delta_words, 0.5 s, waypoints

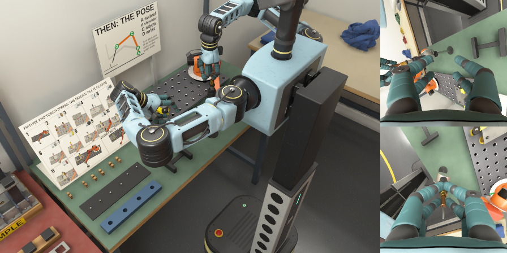R 68 789 1080, 0 100 0, -35 0 94, 0, tips 19 -5 131, 19 7 131, -19 10 131, -19 -11 131. L -81 857 938, 69 67 28, -60 74 -31, 38, tips 18 27 131, 19 -27 131, -19 -27 131, -19 27 131. Base. Camera 1987, 0 70 71, 100 1 0

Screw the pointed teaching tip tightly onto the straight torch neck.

R right 6 away 21 cw 75t500507497i500488495m500485494r500514494 L right 0 tipaway 0 open 1t500500500i500500500m500500500r500499500 B500500500
